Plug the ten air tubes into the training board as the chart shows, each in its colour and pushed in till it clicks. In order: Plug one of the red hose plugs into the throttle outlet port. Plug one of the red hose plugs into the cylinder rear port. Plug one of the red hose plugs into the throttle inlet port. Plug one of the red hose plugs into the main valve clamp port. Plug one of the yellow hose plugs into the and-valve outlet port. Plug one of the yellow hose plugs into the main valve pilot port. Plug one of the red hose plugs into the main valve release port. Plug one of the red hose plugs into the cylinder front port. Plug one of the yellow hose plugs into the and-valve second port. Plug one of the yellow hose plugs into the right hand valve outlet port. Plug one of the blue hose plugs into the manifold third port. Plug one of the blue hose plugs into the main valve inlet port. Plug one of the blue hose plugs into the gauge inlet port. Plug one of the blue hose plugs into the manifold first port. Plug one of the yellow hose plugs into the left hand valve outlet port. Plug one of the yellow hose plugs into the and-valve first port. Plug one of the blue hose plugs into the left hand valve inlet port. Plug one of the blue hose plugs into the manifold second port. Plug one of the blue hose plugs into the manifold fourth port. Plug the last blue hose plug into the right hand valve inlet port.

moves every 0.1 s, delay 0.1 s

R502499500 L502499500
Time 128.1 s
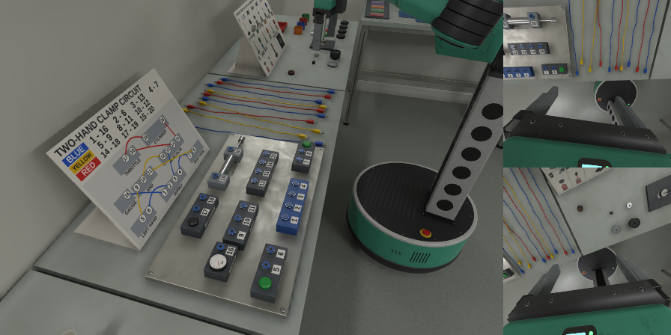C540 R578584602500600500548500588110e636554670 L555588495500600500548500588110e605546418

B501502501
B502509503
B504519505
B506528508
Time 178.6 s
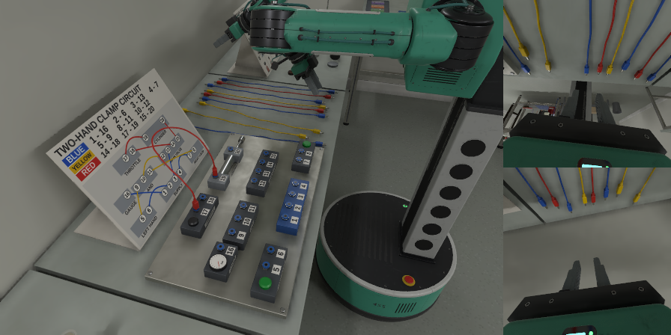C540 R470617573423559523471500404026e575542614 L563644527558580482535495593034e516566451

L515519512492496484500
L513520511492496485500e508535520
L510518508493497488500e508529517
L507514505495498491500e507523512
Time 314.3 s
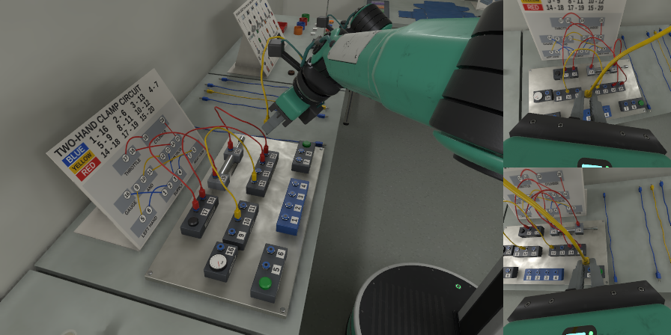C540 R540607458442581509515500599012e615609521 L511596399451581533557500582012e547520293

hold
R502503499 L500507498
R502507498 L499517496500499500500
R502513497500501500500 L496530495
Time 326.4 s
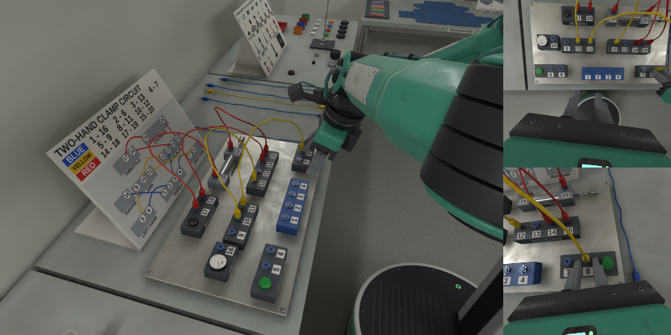C540 R544651455442581512520501598022e634627518 L536610383480597510544499590024e546526289

R520463502501495500500 L521483500497498492500
R515456509500493500500 L521484499497498492500e502490506
R511455514500492500500 L520484500496497492500e502489507
R509455519500492500500 L521484500496497493500e502490508
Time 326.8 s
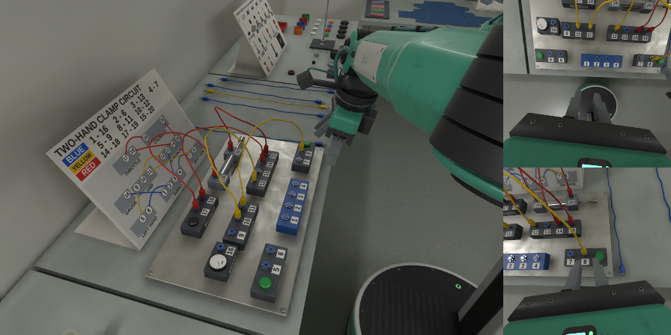C540 R551634458441580507512500599022e635619525 L545603383491599505540499592024e547521291

R509456521500493500500 L520484501497497493503
R508464519500495500500 L517486500497498494500
R507475515501496500500 L513490499498498495496
R504487508 L508495499
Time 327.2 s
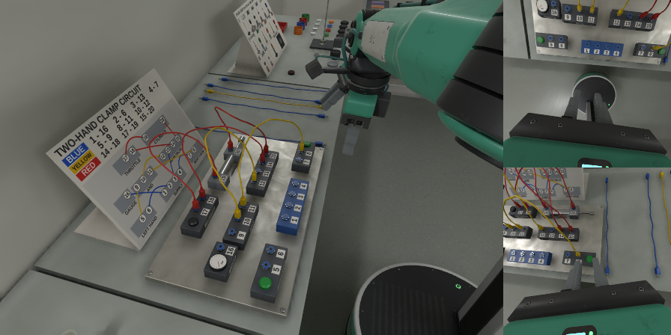C540 R554620466441580502503500600022e639610533 L552598383499600500537500593024e547519293

R501495503
hold
hold
L501499500
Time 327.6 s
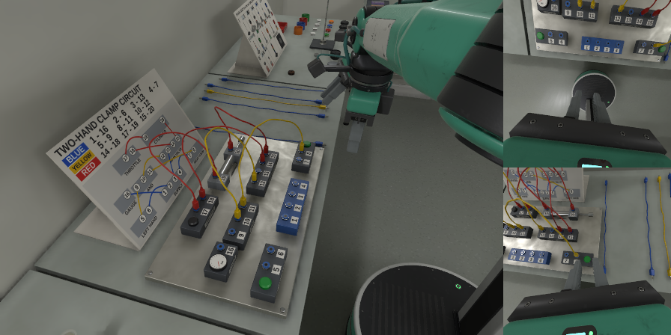C540 R554619467441581502503499600022e639609533 L552597383500600501537500593022e547519293

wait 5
L501500498
hold
hold
hold
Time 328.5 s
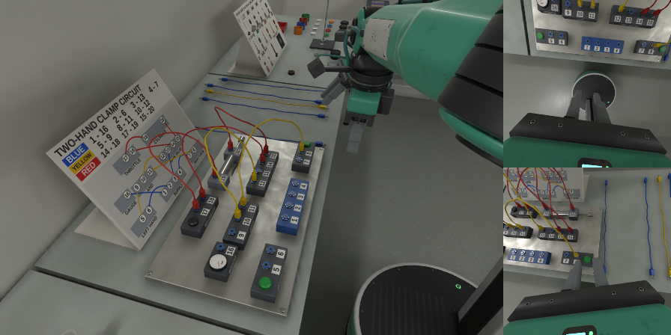C540 R554619467441580502503499600022e639609533 L552597383500600501537500593022e548519293

hold
B503495500
B509487500
B516477500
R500501504499500500500 B522467500
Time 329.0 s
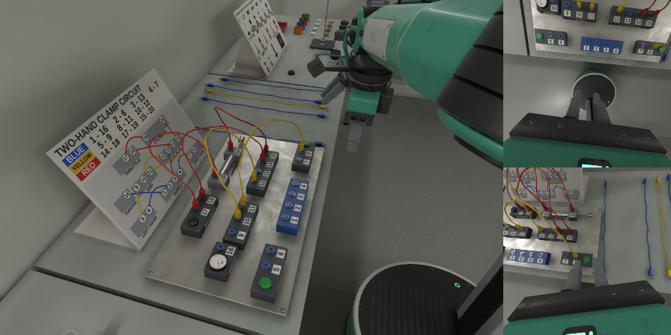C540 R553618469441580503503499600022e637609539 L551597386500600501537499593022e546519298

B527459500
L502499503499500500500 B531452501
B535448501
B537444500
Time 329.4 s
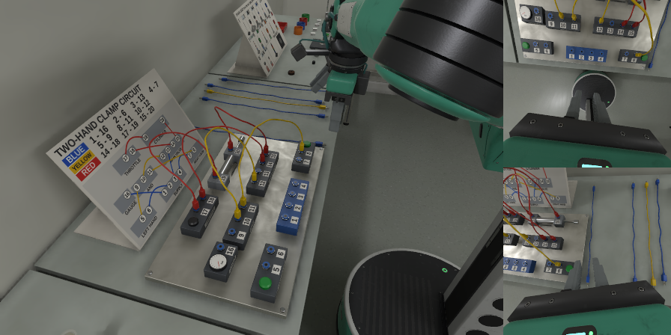C540 R547619491441581502503500600022e631609561 L545597407500600500536500593022e540519321

B538443500
B538443500
B537445500
B533449500
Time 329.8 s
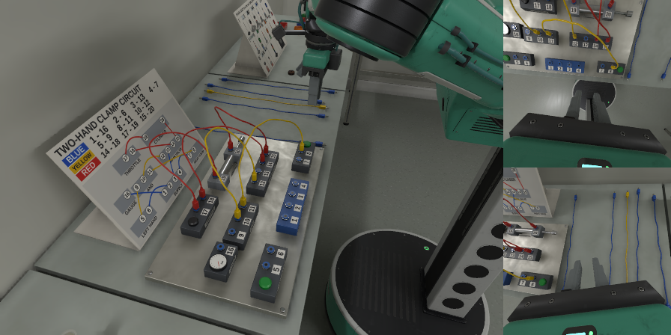C540 R539619518441580502503500600022e623609588 L537597435500600500536500593022e532519348

B530455500
B525462500
B520470500
B513480500
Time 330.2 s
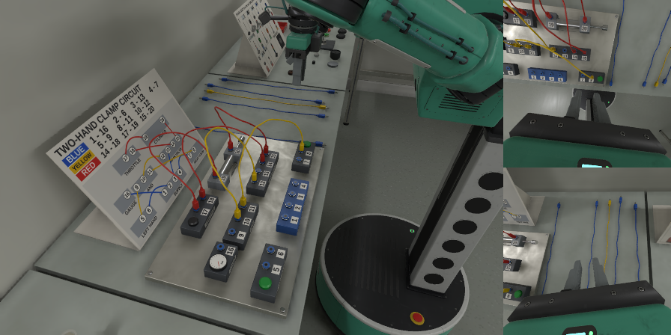C540 R533619539441581502503500600022e618609607 L531597456500600500536500593022e526519366

B507490500
hold
hold
hold
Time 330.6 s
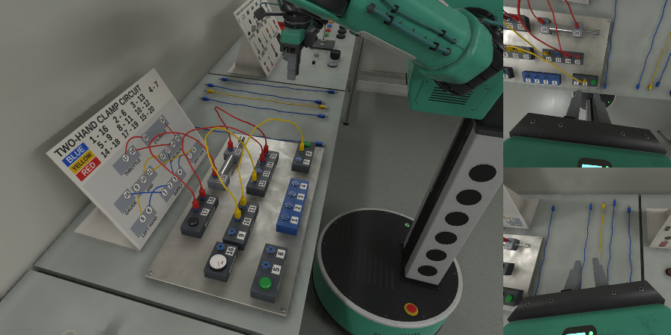C540 R532619543441580502503500600022e617609610 L530597459500600500536500593022e526519369

hold
R497500500503497500500
R493499498506494499504
R489498496510490499500
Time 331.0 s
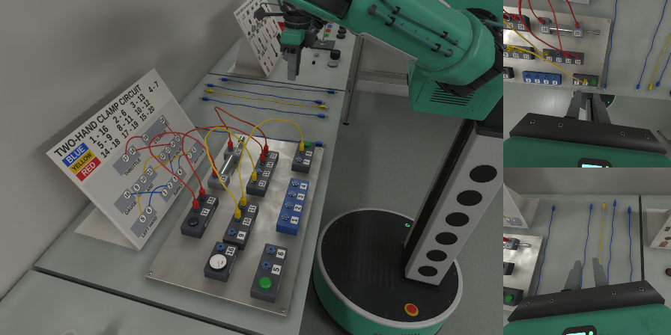C540 R531619543441580502500497600022e615608610 L530597460500600500536500593022e525519370

R486498495512488498500 L501499498
R484498495513487498500
R484497495514486498500
R485498496514486498500
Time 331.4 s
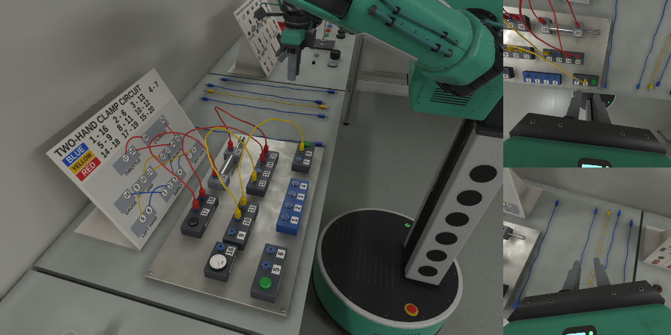C540 R524618541442581506483480596026e606606607 L530597459500600500536500593022e525519369

R485499496514487498500
R484499496514487499500
R484498496514486499500
R484497497513486498500
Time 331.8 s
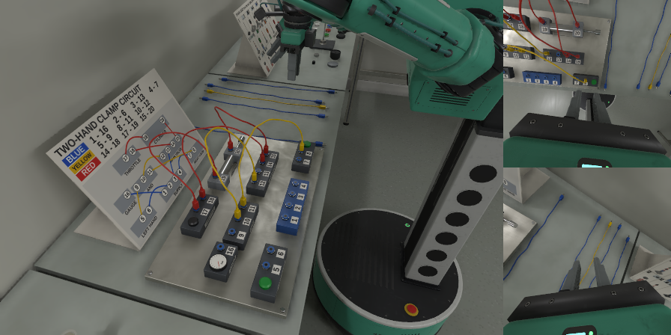C540 R517618540442581512464462585026e599602605 L530597459500600500536500593022e525519369

R485497496513486498505 L502500500
R485498495514487498500 L505502502500500498500
R484498495514487498500 L509505505499500497504
R484498495514486498500 L513508509498499495500
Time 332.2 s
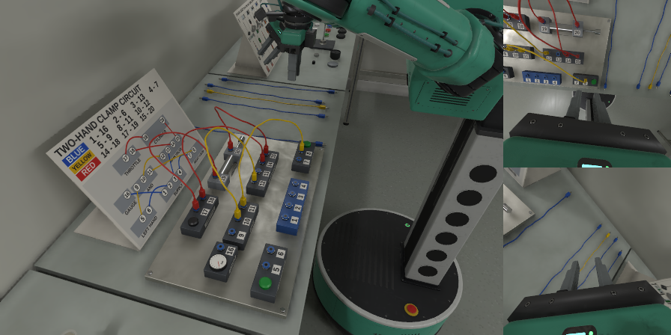C540 R511618538442580516447448567031e591598603 L531598460502600500536500593023e525519371

R484497496513486498500 L517511512497499493500
R484497496513486499500 L518512513497499491500
R484497496514487499500 L518513513498499491500
R484498495514486498500 L518514512498499492500
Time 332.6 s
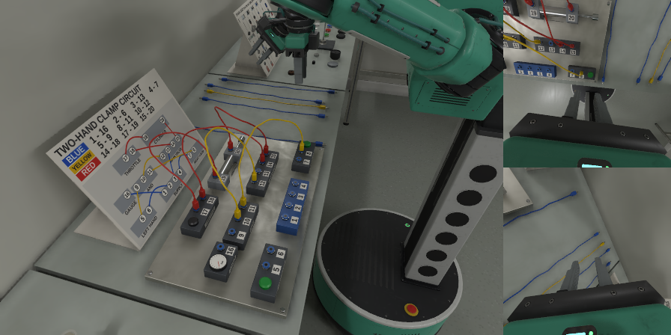C540 R504617537441579519435440547031e587595601 L537602464511599496535500594026e521521378

R484497495514486498500 L518514511497499492500
R483497496513486498500 L517515511497499491500e490511522
R483497496513487499504 L516516511498499491505
R484497496514487499500 L517517510498499491500
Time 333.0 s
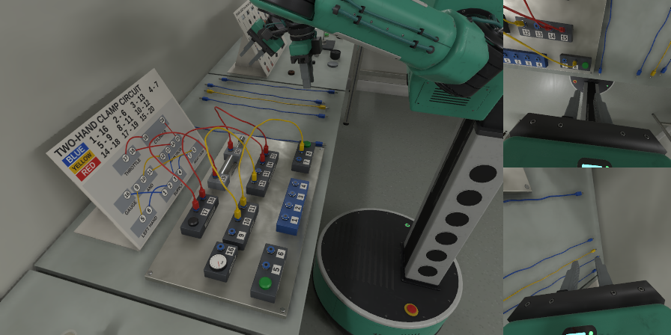C540 R496616535439576523426435517031e580589597 L544609470524597492534499594026e516526388

R484497496514486498500 L516517510497499491500
R484496496513486498500 L514517509497499491500
R484497496513486498500e490486494 L514517508497499491500
R484497495514487499500e489486493 L512517507497499492500
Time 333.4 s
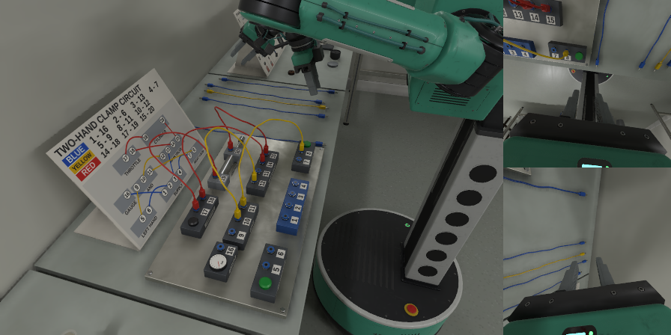C540 R489615533436572526424436489035e576583595 L550617474537592489532499595031e512534396

R484497495514487499500 L512517506497499492500
R484498496514486498500 L511517505498499491500
R484497496513486498500 L510517506498499491504
R484497495513486498500 L509517505497499491500
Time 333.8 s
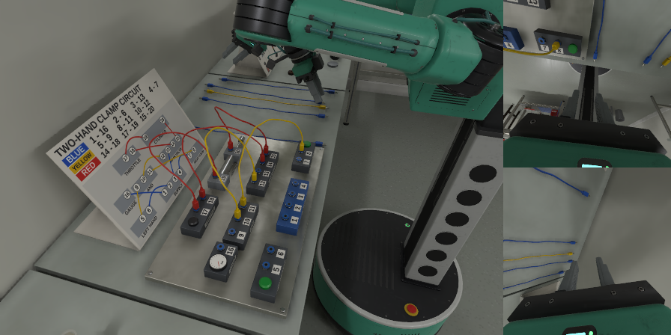C540 R481615532433569527427444462035e572578592 L555624477549586485531499595031e509543401

R485497495514486498504 L509518504497499492500
R484497494514486498500 L508518503498499492500e497522510
R484497494514487499500 L507519503498499491500e497523510
R484497495513487499500 L506519503497499491500
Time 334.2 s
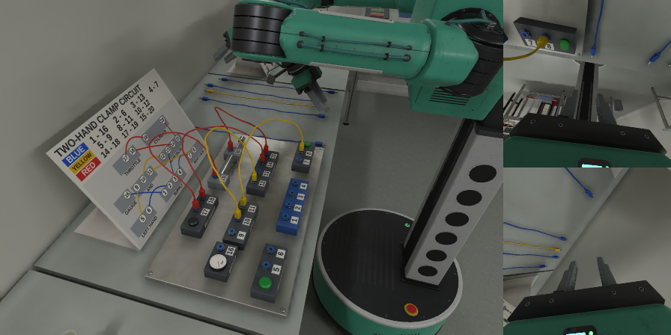C540 R474614529429566527435456438039e568574589 L558632479559579483529499596035e508552405

R484497494513486498500 L506520502497499492500
R484498495514486498500 L505520501497499492500
R484497495514486498500 L503519500498499492505
R484497494513486498500 L502520499498499493500
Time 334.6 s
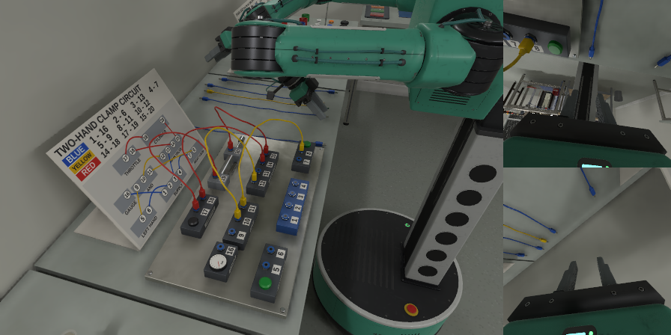C540 R467614528426562525449472419039e565570586 L559640479569570480528500596036e507563408

R484496494513487498500 L502521498498499494500
R484497494514487499500 L502522498498499494500
R485497494513487499500 L502522499498499494500e502523506
R488497495511489499500 L501518500498499495500e502517507
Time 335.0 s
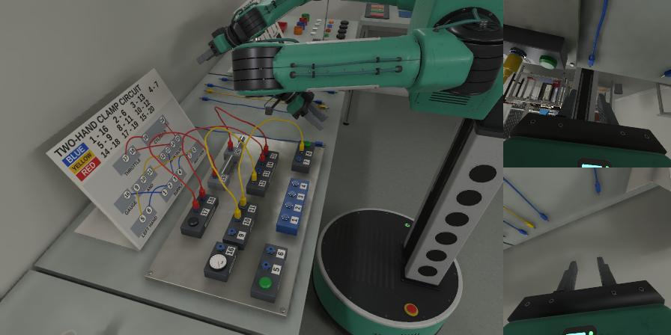C540 R460613525423560523465490407039e562566582 L560649479576562479527500596040e508572409

R492498496508492499500 L501513500499500497500
R496498498504495499500
L501502499500500500500
hold
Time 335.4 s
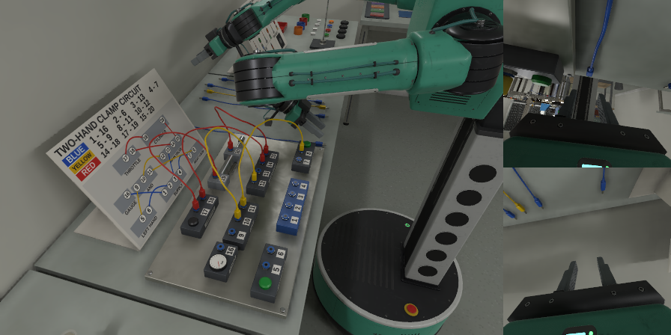C540 R456612524422559520475500403039e561564581 L560654479578559479526500596040e508575411

hold
L501501500500500500480
L501504499500499500500
L501507498
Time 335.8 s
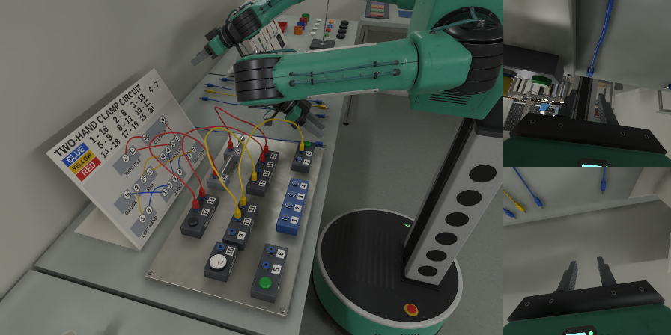C540 R456612524422559520475500403039e561564581 L560655479578559479526500597022e508576410

L501509498
L501511499
L500512499
L500512499500499501500
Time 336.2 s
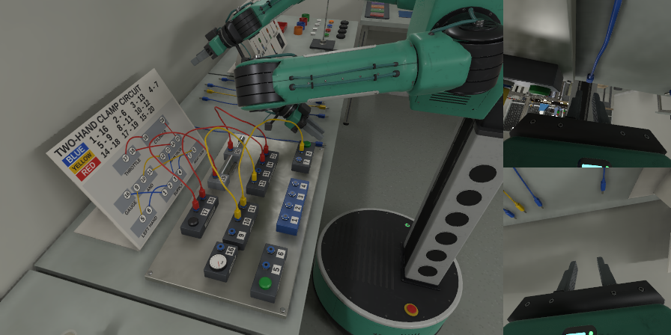C540 R456612524422559520475500403039e561564581 L560659478578558479525500597020e509579411

L501512499
L501510500
L501508501
L501506501
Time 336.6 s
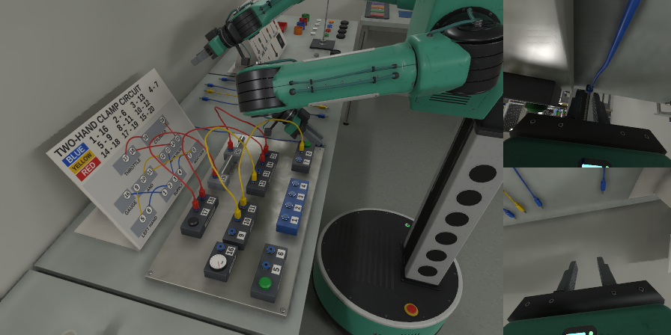C540 R456612524422559520475500403039e561564581 L560664478578559480524500597020e509582411

L502504500
hold
L501500499
hold
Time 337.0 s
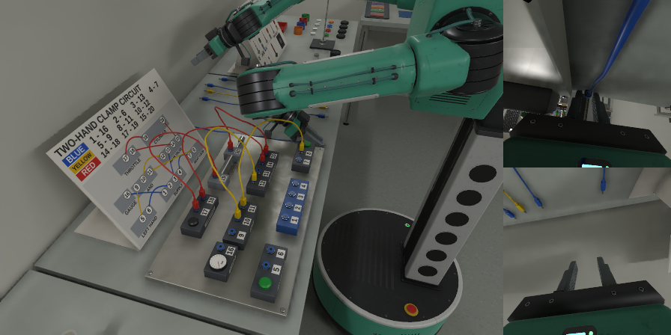C540 R456612524422559520475500403039e561564581 L560666478578559480524500597020e509583411

hold
L501499500501500500480
hold
L501499500500500500500
hold
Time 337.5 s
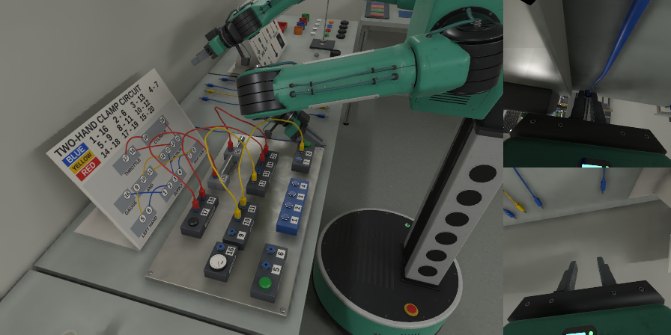C540 R456612524422559520475500403039e561564581 L560666479578559480524500597012e509583411

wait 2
L502492499501501503500e497489501
L504484498502501506500e496479499
L505479498504502510500
L506479498505503513500
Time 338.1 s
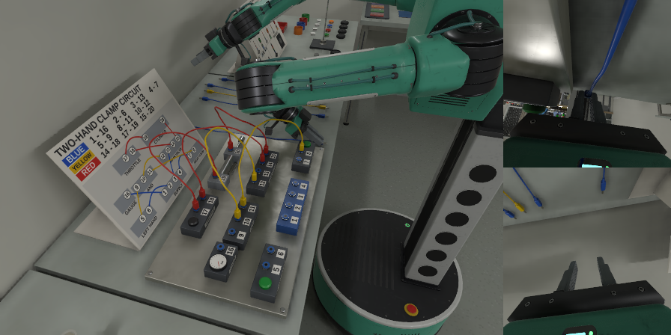C540 R456612524422559520475500403039e561564581 L561661478575564481526500597012e508575410

L506483497505503515500
R501500499500500500505 L504486498505503515500
R501507496 L503489498506503515500
R501516491 L503491499506503515500
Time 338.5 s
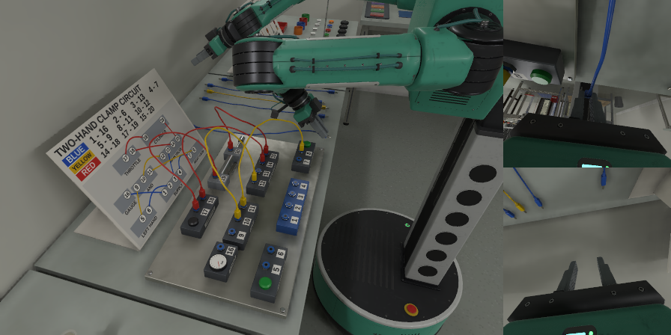C540 R456613524422559520475500403044e561564580 L562655477558579483530498595012e507563410

R501526486 L503492499505502516500e502469509
R501533482500501501500 L503492499505503516500e503468512
R501536480 L503493499505503515500e504470512
R501536480 L502494499506503515500
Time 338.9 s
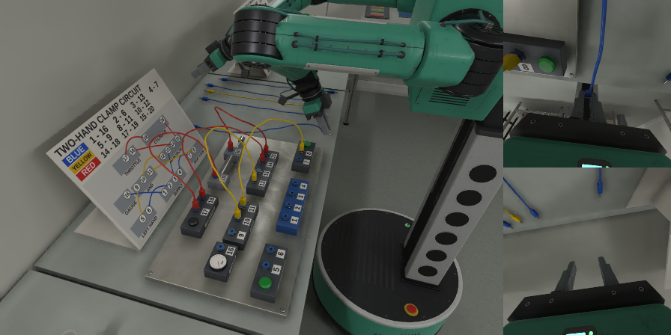C540 R456625518422559521474500403044e558572574 L563652477538592488535498594012e508550414

R501538481 L502496499506503515500
R502538482500501500500e493522479 L502495500506503516500
R502538483 L501496500505503516500
R501536483 L500497500505503515500
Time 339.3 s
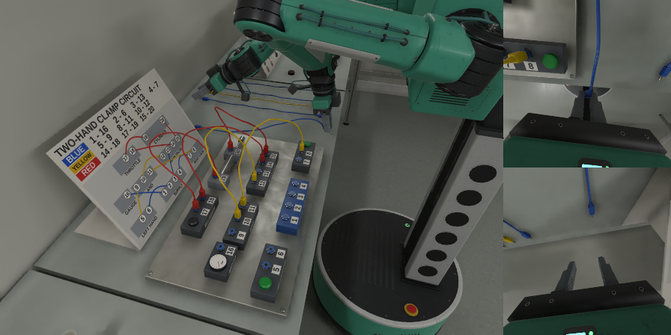C540 R456641510422559521473500404044e555582566 L564650477517598495539498592012e511539421

R500530486 L500499500504502512500
R500521489 L501499500503501509500e505492514
R500510495 L501499500502501505500e503494509
R501502497 Le501498503
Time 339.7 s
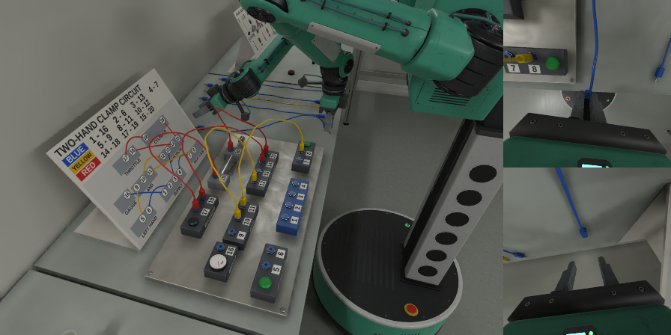C540 R456652505422559522473500404044e554588560 L563650477501600500542500591012e514535427

L501500500
hold
hold
hold
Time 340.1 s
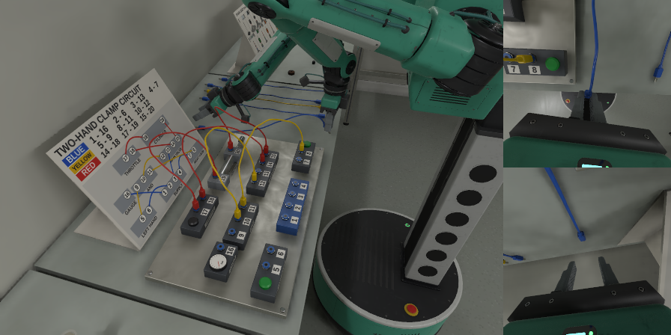C540 R456653504422559521473500404044e554588560 L563650477500600500542500591012e513535427

R501498501
L501499501
hold
hold
hold
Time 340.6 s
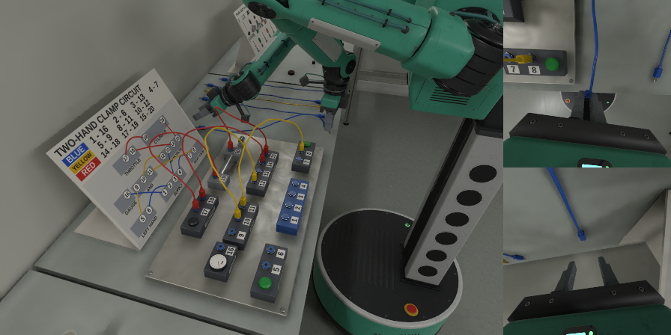C540 R456652505422559521473500404044e554588560 L563650477500600500542500591012e514535427

R502501500501499500479
R502504500501498500500
R503508500500498500500
R503511500500497500500
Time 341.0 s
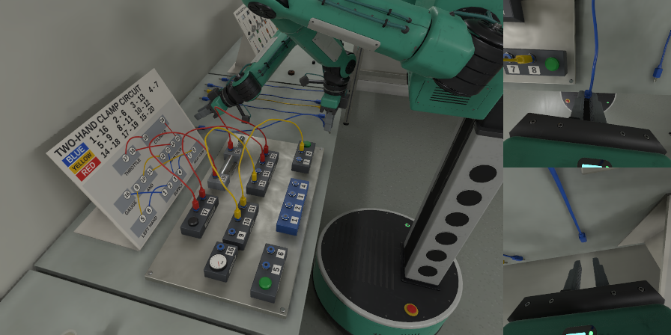C540 R456654505422559520475500403023e555589561 L563650477500600500542500591012e514535427

R502513500
R502514500500498500500
R502514499
R502514499
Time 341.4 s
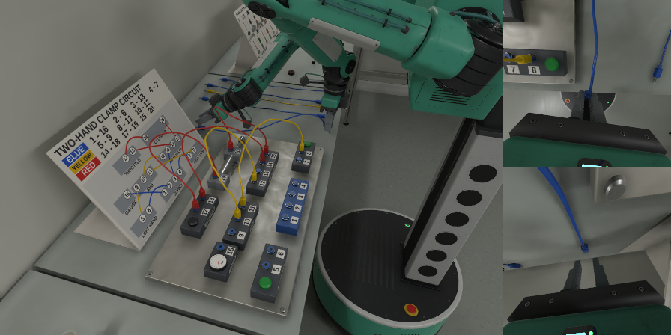C540 R457661505421559518478500402023e556592560 L563650477500600500542500591012e514535427

R501511500
R501509500
R501506500
R502504500
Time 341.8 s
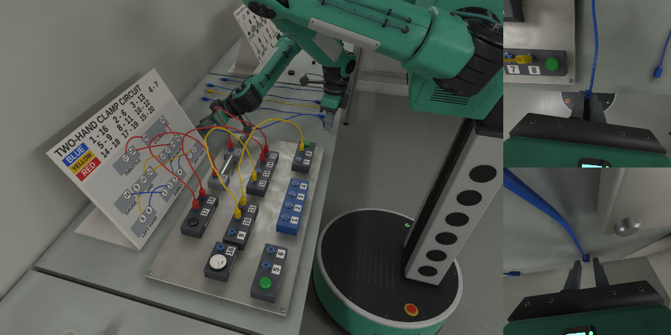C540 R457665505421559518478500402023e556595559 L563650477500600500542500591012e514535427

hold
R501500500
hold
hold
R501499500500500501477
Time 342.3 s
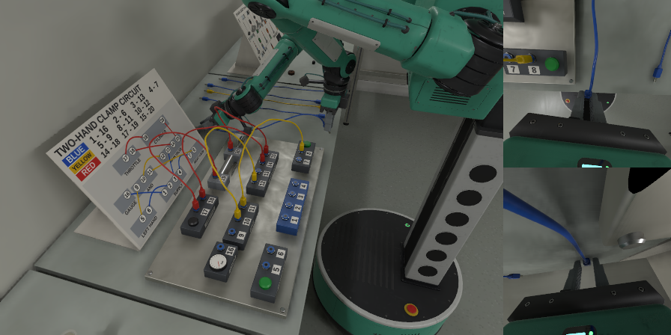C540 R457666505421559518478500402023e556595559 L563650477500600500542500591012e514535427

hold
R501499500500500500500
hold
hold
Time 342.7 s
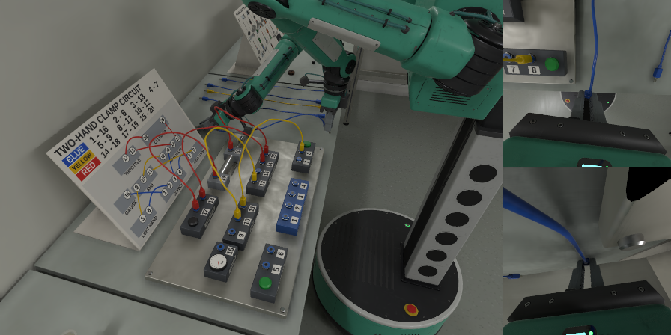C540 R457666505421559518478500402012e556595559 L563650477500600500542500591012e514535427

hold
R505490499499501500500
R510480498498502501500
R514468497495505501500
R517462497492509501500 L501499500500500501500
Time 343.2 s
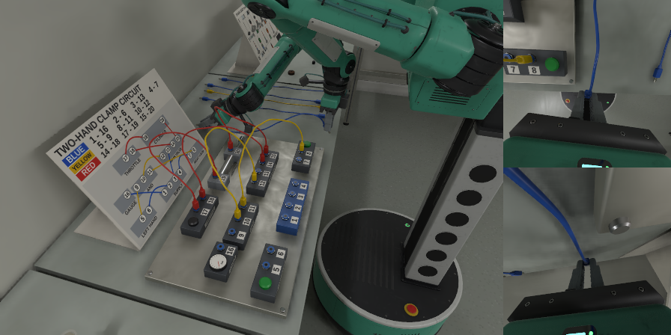C540 R459661504421559518476498403012e557593562 L563650477501600500542500591012e514535427

R516459499489512502500e501487513 L498497499
R516462501487513502500 L494494499501500502500
R515463503486514502500 L488490498502499504500
R516464504486514502500 L484487498502499505500
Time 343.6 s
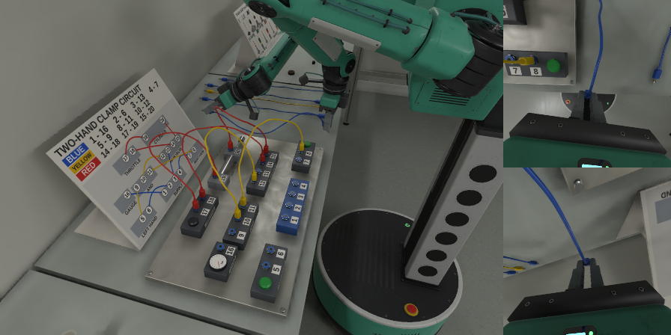C540 R466645504423560521461482410012e558588568 L561648477498600501542500591012e514533425

R516466507486514502500 L482487498502500505500
R515467511487514502500 L482487499502500505500
R515469513487514502500 L483487499502499506500
R516471513487514502500 L483487499502499506500e504486490
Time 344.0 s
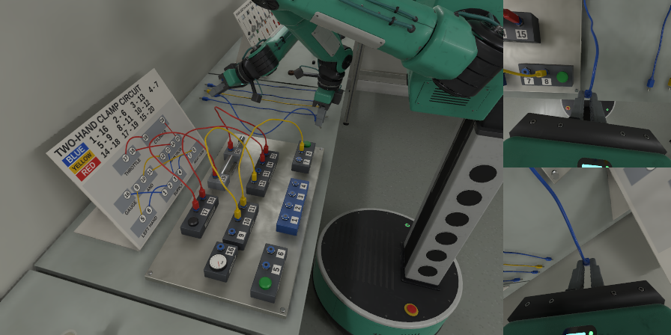C540 R472631508426563524445464425012e561587574 L554643477491600504541500591012e515527419

R516474514486514502500 L483487499502500505500
R516476515486514502500 L483488499502500505500
R516479515487514502500 L482488498502499505500
R515481513487514502500 L482487498502499505500
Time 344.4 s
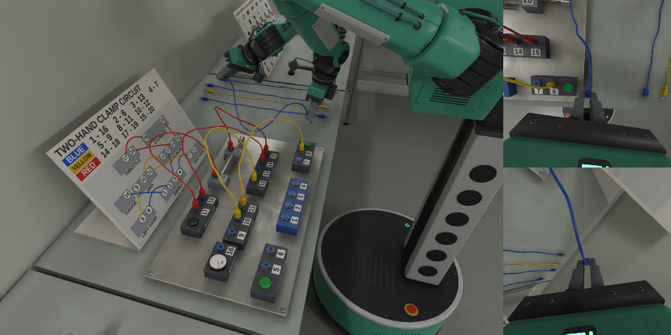C540 R478620514429566526433449447012e564587580 L546638476484598507541500591012e516522414

R514485511487514502500 L482486498502500506500
R514488509487514502500 L482487499502500506500
R514491508487514502500e506505506 L483487499502499505500
R514492507486514503500 L482486499502499505500e501497483
